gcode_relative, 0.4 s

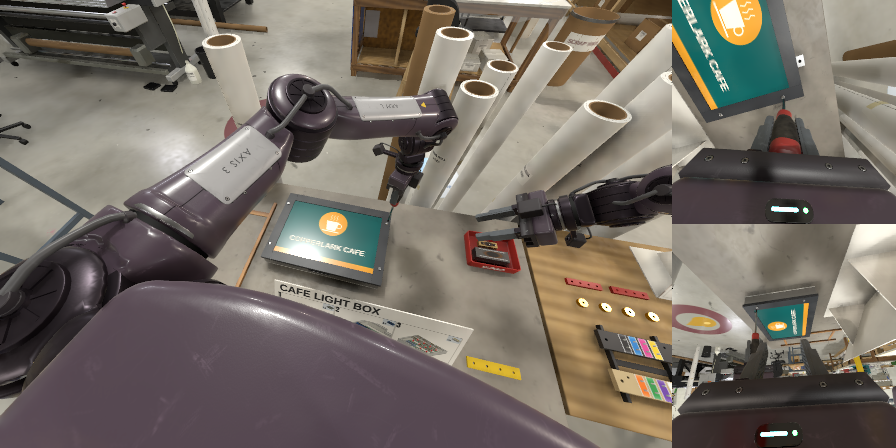R 517 -187 1175, -6 71 -71, -100 -8 1, 47. L 605 26 1090, 0 0 -100, 98 -22 0, 29. Base. Head 23 57. Camera 123 24 1631, 49 21 -84, 39 -92 0

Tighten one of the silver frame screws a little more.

T2 G91 G1 X-1.7 Y0.6 Z-7.7 A0.0 B0.0 C0.0 S0.5
